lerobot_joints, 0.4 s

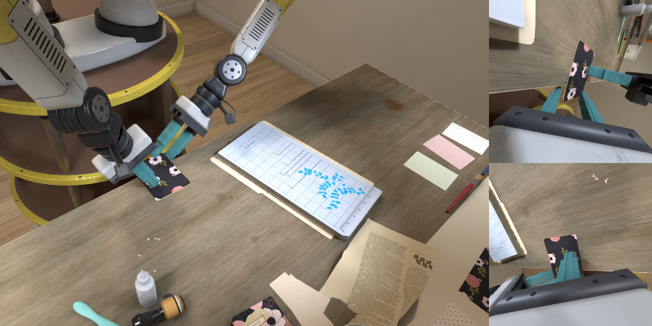R joints 16 45 17 133 40 5 -45, 439 -42 766, 0 41 -91, 0 -91 -41, 0. L joints 58 70 39 136 9 6 -41, 379 20 759, 3 -81 -59, 2 -59 81, 42. Camera 953 -294 1395, -48 51 -71, 66 74 9
{"right_j1.pos": 16.3, "right_j2.pos": 45.3, "right_j3.pos": 16.7, "right_j4.pos": 133.2, "right_j5.pos": 40.3, "right_j6.pos": 4.8, "right_j7.pos": -44.6, "right_grip.pos": 0, "left_j1.pos": 58.4, "left_j2.pos": 69.8, "left_j3.pos": 38.8, "left_j4.pos": 136.4, "left_j5.pos": 8.9, "left_j6.pos": 6.0, "left_j7.pos": -41.2, "left_grip.pos": 38}

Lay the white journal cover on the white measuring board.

{"right_j1.pos": 16.3, "right_j2.pos": 45.6, "right_j3.pos": 16.7, "right_j4.pos": 133.1, "right_j5.pos": 40.3, "right_j6.pos": 4.6, "right_j7.pos": -44.7, "right_grip.pos": 0, "left_j1.pos": 58.5, "left_j2.pos": 69.8, "left_j3.pos": 38.8, "left_j4.pos": 136.5, "left_j5.pos": 8.9, "left_j6.pos": 5.8, "left_j7.pos": -41.3, "left_grip.pos": 0}
